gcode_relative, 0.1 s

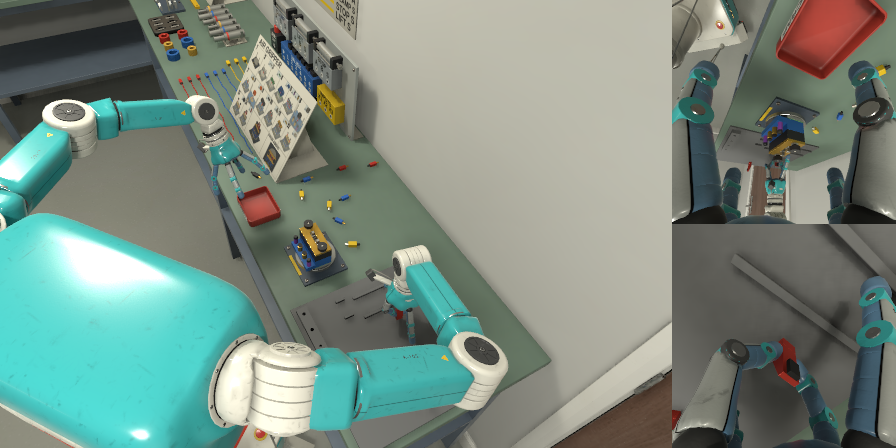R 438 -369 36, 0 -1 -100, 65 -76 0, 9, tips 0 -11 122, 81 0 120, 0 12 122, -82 0 120. L 567 137 167, -8 -44 -90, 81 49 -32, 126, tips 0 73 123, 73 0 123, 0 -73 123, -73 0 123. Base. Camera -145 -409 1057, 59 22 -77, 39 -92 3

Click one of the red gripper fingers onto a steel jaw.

T1 G91 G1 X2.5 Y7.3 Z14.3 A0.0 B0.0 C0.2 S0.0
